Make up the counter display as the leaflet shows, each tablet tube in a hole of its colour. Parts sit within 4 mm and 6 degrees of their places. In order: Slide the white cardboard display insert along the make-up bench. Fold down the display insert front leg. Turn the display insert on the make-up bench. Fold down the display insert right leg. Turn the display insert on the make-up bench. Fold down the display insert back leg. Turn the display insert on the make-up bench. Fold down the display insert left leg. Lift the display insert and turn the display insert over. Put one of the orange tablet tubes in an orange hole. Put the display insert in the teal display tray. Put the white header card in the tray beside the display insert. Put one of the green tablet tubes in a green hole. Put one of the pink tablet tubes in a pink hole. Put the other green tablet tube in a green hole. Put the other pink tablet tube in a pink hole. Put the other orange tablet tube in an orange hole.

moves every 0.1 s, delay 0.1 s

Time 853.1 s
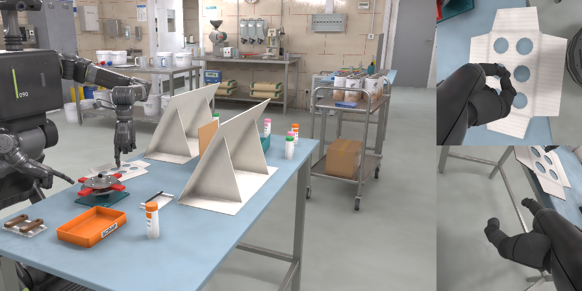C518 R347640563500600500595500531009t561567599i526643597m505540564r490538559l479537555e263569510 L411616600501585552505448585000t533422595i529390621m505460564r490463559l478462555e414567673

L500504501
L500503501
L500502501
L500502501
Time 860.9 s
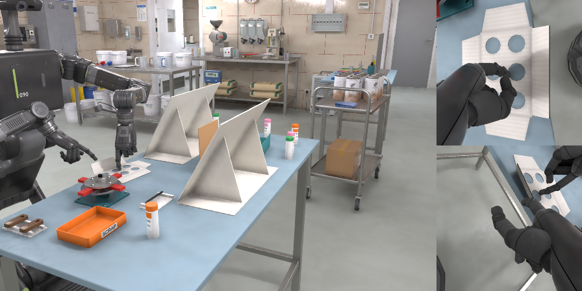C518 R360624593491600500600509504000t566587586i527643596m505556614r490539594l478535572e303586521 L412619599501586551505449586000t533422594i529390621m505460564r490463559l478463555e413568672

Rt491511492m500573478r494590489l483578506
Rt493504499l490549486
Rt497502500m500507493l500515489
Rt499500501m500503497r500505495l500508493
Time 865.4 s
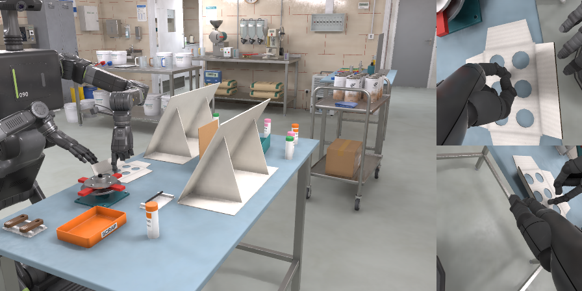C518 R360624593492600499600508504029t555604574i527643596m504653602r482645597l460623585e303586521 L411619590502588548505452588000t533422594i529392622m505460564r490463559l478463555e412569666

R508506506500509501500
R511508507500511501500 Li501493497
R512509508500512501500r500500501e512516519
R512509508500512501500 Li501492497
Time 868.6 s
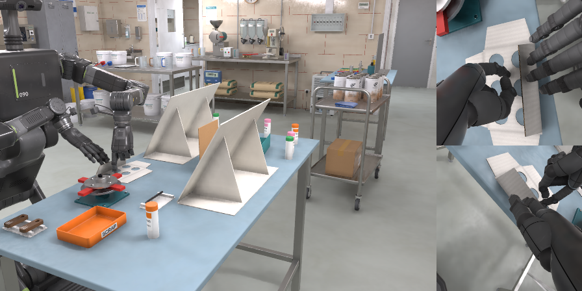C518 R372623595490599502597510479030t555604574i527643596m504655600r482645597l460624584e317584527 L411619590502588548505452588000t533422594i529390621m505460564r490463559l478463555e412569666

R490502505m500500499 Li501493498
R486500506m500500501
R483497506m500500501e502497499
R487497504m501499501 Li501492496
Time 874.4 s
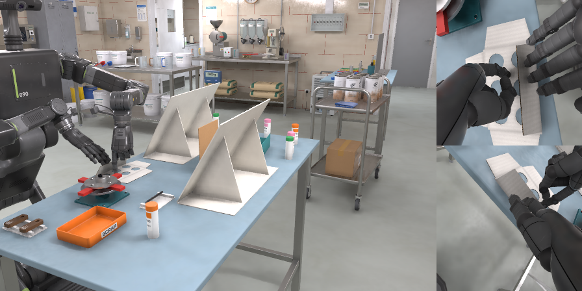C518 R374623594490599503597510479029t555604574i527643596m506652604r482645598l460624584e319580526 L411619591502588548505452588000t533422594i529390622m505460564r490463559l478463555e412569666

R509508493m498502497e497504501 Li502492496
R506509496m498502497
R503510497m498502497 Li501494497
R502509498m498501499
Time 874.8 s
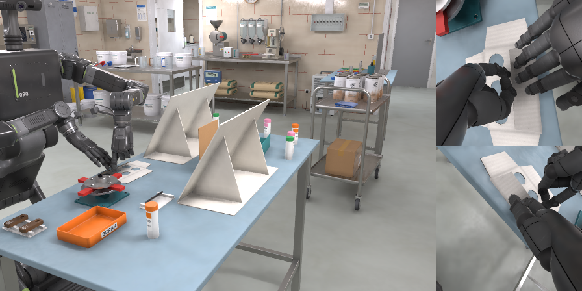C518 R378626592490600503597510479030t555604574i527643596m505654601r482645598l460624584e318581526 L411619591502588548505452588000t533422594i529390621m505460564r490463559l478463555e412569666

R502508498m498500500
R502506499 L499506501
Rm499498502 Li502495498
hold
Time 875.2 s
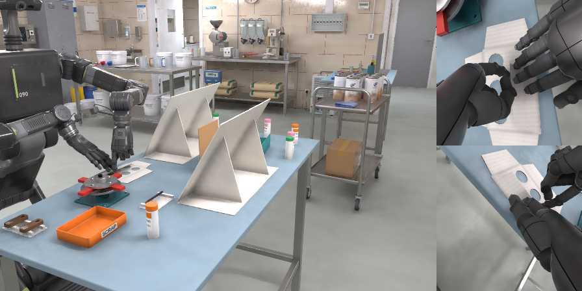C518 R379629592492600502598508480031t555604574i527643596m504656599r482645598l460624584e317582526 L410619591502588548504452588000t533422594i528389621m505460564r490463559l478463555e412569666

R501504498m499497503
L500507501i503496498
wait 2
Li502496499
Rm499497504 Li502497499
R500503499
R500499499 Li502496499
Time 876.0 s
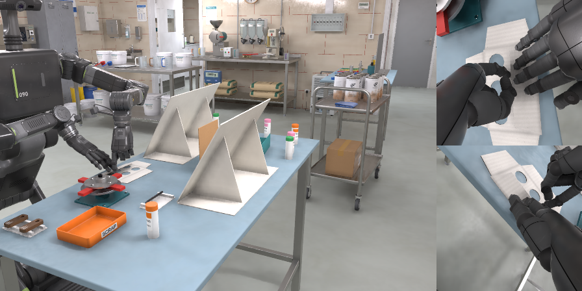C518 R379629592493600502598507480030t555604574i527643596m504655599r482645598l460624584e317582526 L411619590502588548504452588000t533422594i529390621m505460564r490463559l478463555e412569666

R499495500m498497505
R497492501m498496505
R495489502m498496505 Li502495498
R492489504m499498503
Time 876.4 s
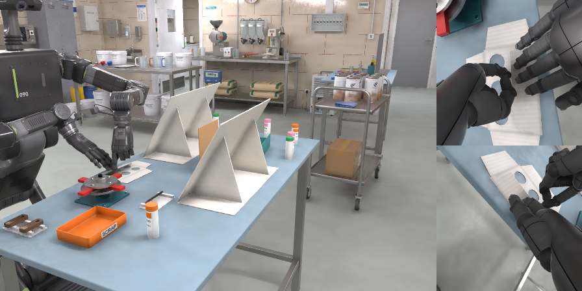C518 R378627592491600502597509479029t555604574i527643596m504653603r482645598l460624584e317581526 L411619590502588547504453588000t533422594i529391622m505460564r490463559l478463555e412569666

R490491506m499498502 L498506503i501494497
R489494507m500496504
R488495507m500499501
R488498508m501502496
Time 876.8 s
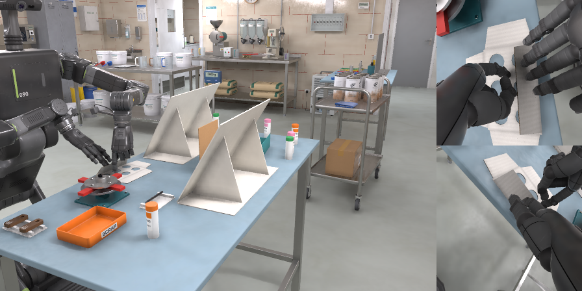C518 R374623594491600503597510479026t555604574i527643596m503647609r482645598l460624584e318581526 L411619590502588548504452588000t533422594i529390621m505460564r490463559l478463555e412569666

R487499508m501505493
R486499508m501505494
R485498506
R490498504
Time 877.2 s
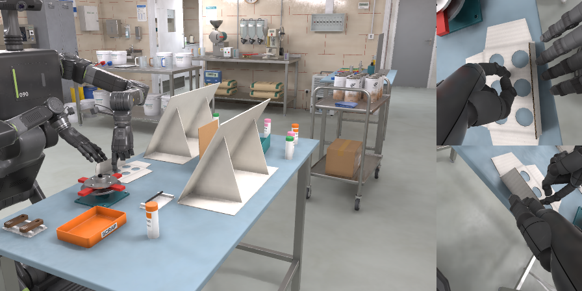C518 R369623597490600503597510479027t555604574i527643596m504649607r482645598l460624584e319582527 L411619590502588548504452588000t533422594i529390621m505460564r490463559l478463555e412569666

Rm500504495
hold
R500500500
Li501495499
R497500499500499500500 L499502502
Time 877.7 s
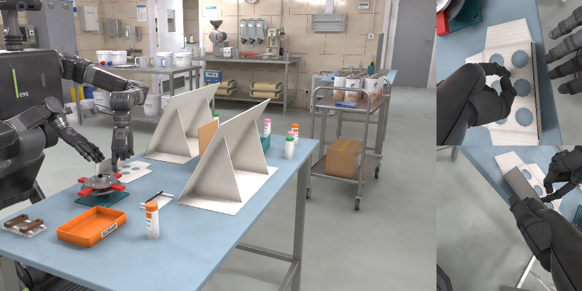C518 R367623598490599503597510479028t555604574i527643596m504650606r482645598l460624584e319582527 L411619590502588548504452588000t533422594i529390621m505460564r490463559l478463555e412569666

R493500497500497500500m500499500 L499494502
R487500494500495500500m500503496 L498485502502498500500i502494497
R482501491500493499500 L496474502499495499500i501498499
R479502489499492499500 L494471505496491499500i499502500
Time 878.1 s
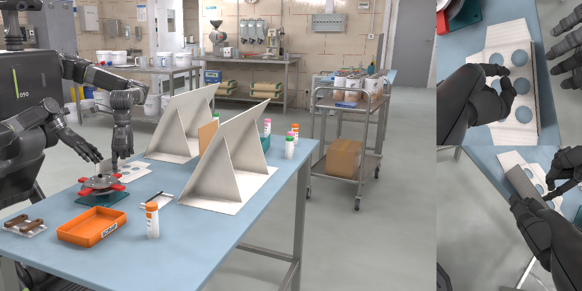C518 R365623597490599502598510483027t555604574i527643596m504648608r482645598l460624584e316582525 L411617591501587549504451587000t533422594i530385620m505460564r490463559l478463555e412568666

R478503488499491499500 L493474508494487499500i499504501
R480503487500491499500 L493480508493484499500
R482504486500491499500 L493486508492483499500i499503501
R484505485500491499500 L492492506492484499500
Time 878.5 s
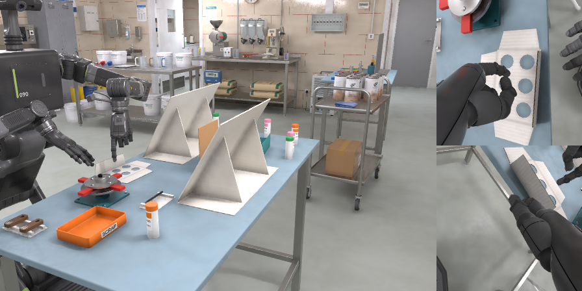C518 R357624592491600501599509495028t555604574i527643596m504650606r482645598l460624584e306579518 L408607593495591542488458590000t533422594i529388620m505460564r490463559l478463555e414566672

R485506484500491499500 L491497504492484498500
R487506484500491499500 L490500503493484497500
R490506484500491499500 L490502502493484496500
R491506483500491500500 L491503501493484495500
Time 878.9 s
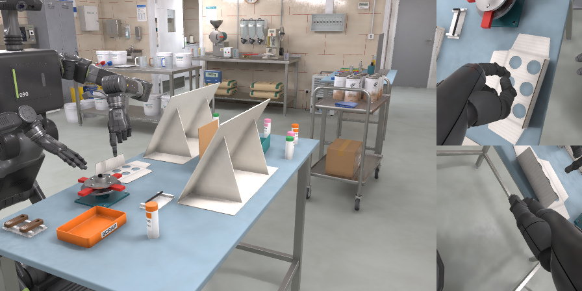C518 R351627586493600499599507507028t555604574i527643596m504650606r482645598l460624584e293574512 L405605594489595530467469589000t533422594i528390621m505460564r490463559l478463555e414568678

R492507481500491500500 L492504500494484495500
R492508479500491500500 L492504499494483495500e498506502
R493509479500492499500 L493504498493484495500
R494509478500492499500 L493504498493484495500
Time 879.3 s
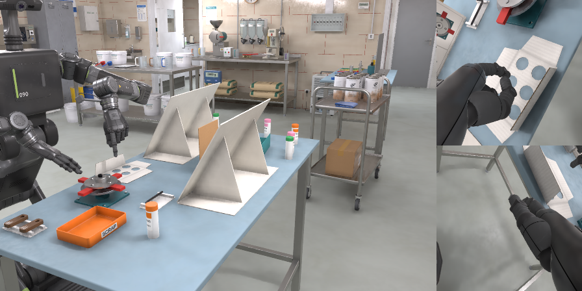C518 R348630578493600498598507520028t555604574i527643596m504650606r482645598l460624584e282568508 L402607594490598518446479581000t533422594i528390621m505460564r490463559l478463555e413571680

R495510478501492500500 L494505497494484495500
R496510477501492500500 L495505496494484494500
R498511477500492500500 L495505494494484494500
R498510480500493500500 L496505494494485495500
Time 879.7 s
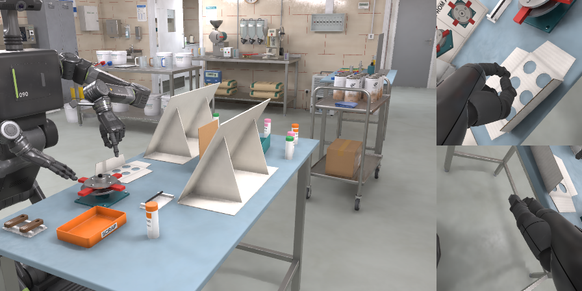C518 R345634569494600498595506531028t555604574i527643596m504650606r482645598l460624584e272562507 L400609592495600507428491568000t533422594i528390621m505460564r490463559l478463555e411575678

R500507485500495500500 L497504495495488497500
R500504491500497499500 L499502498497492498500
hold
L500500501
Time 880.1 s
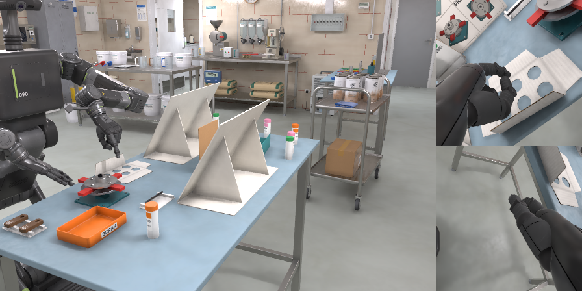C518 R345637563495600498592505539028t555604574i527643596m504650606r482645598l460624584e269559506 L398611590499600500417499555000t533422594i528390621m505460564r490463559l478463555e409579674

R500499501
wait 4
R500499502 L501500502
hold
hold
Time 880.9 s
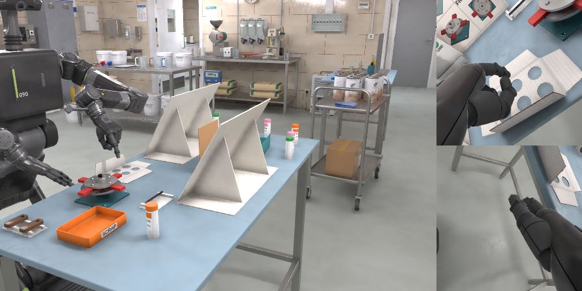C518 R345637562495600498592505539028t555604574i527643596m504650606r482645598l460624584e268559506 L399611590499600500416499555000t533422594i528390621m505460564r490463559l478463555e409579674

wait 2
Rm500499500 Lt500506509i499501501m500501505r500500501
Rm500503496 Lt496530526i497502502m500501522r500504510l501502503
Lt491558532i494503503m499474553r498490545l502503525
Lt488570523i494504502m499441555r497457561l498480550
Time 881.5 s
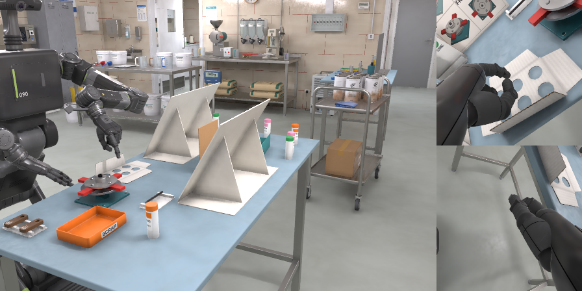C518 R345637563495600498592505539027t555604574i527643596m504648609r482645598l460624584e269559506 L399611590499600500416499555000t533429604i527390622m505461570r490464561l478463555e409580675

Lt486561507m499442538r496430549l493441547
Lt489540497m499461511r497438521l492432524
Lt493521495m500481500r501466501l496450498
Lm500489499r501488498l499481493
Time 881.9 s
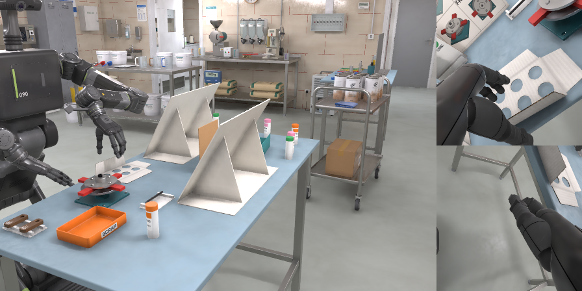C518 R345637563495600498592505539028t555604574i527643596m504650607r482645598l460624584e269559506 L399611590499600500416499555087t518503626i521398625m504405626r487405623l473416610e409580675

Ll500493496
Lt500501500
hold
hold
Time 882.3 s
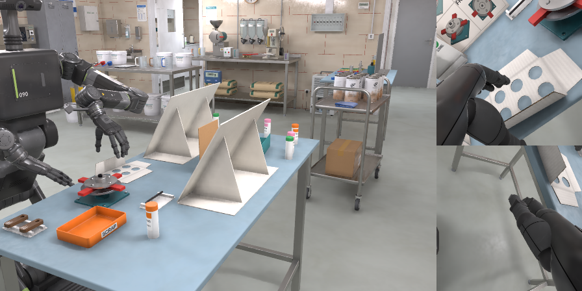C518 R345637563495600498592505539028t555604574i527643596m504650606r482645598l460624584e269559506 L399611590499600500416499555096t515512623i521398626m504394625r488393621l472396602e409580675

hold
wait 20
L500505500t500493501i499500500m500503500r500503500l501502501
L499511500t500491501i500502500m500506500r500505500l501503502
L499519500t500492501i500502500r500505500
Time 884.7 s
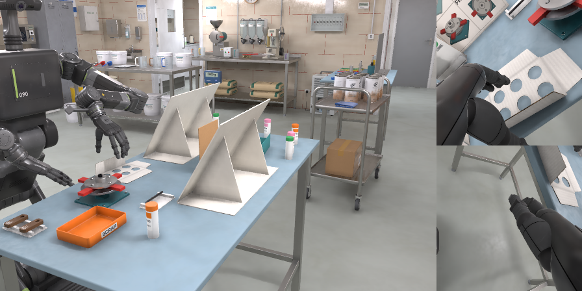C518 R345637563495600498592505539028t555604574i527643596m504650606r482645598l460624584e269559506 L399613590499600500416499555096t515509624i521399626m504395625r488395621l472397602e409580675

L500523500499500499500t500494500m500506500r500505500e496507504
L500522500t500494500m500506500r500505500
L500516500t500494500m500506500r500505500l500502501
L500509501t500494500i500491497m500506500r500505500
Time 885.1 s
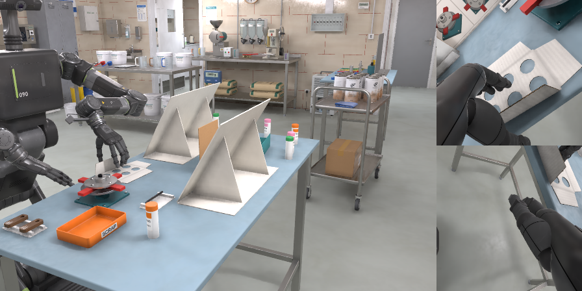C518 R345637563495600498592505539028t555604574i527643596m504650606r482645598l460624584e269559506 L399621589500600500416500555081t515500624i521405627m504403625r488402621l472399604e407583676

L500503501t500493500m500506500r500505500
Lt500494500i500492498m500505500r500505500
Lt500494500m500505500r500505500
Lt500495500m500505500r500505500
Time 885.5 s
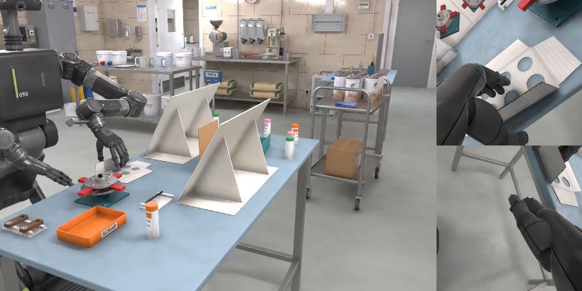C518 R345637563495600498592505539028t555604574i527643596m504650606r482645598l460624584e269559506 L399623589500600499416500555073t515492624i521399626m504410625r488408621l472400605e406584676

Lt500496500m500505500r500505500l500497499
Lt500496500m500505500r500505500
Lt500497500m500505500r500505500
Lt500497500m500505500r500505500
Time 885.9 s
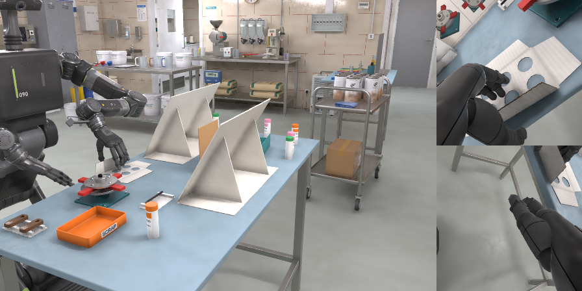C518 R345637563495600498592505539028t555604574i527643596m504650606r482645598l460624584e269559506 L399623589500600499416500555066t515488624i521397625m504416625r488414621l472399604e406584676

Lt500497500m500505500r500505500
Lm500505500r500505500
Lt500498500m500505500r500505500
Lt500498500m500505500r500505500
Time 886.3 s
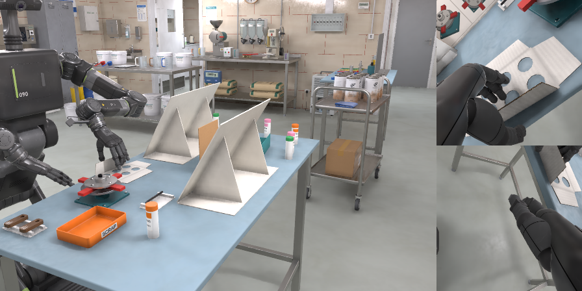C518 R345637563495600498592505539028t555604574i527643596m504650606r482645598l460624584e269559506 L399623589500600499416500555060t515485624i521396625m504422625r488420621l473399604e406584676

Lt500498500m500504500r500505500
Lt500498500m500504500r500505500
Lt500498500m500504500r500505500
Lt500498500m500504500r500505500
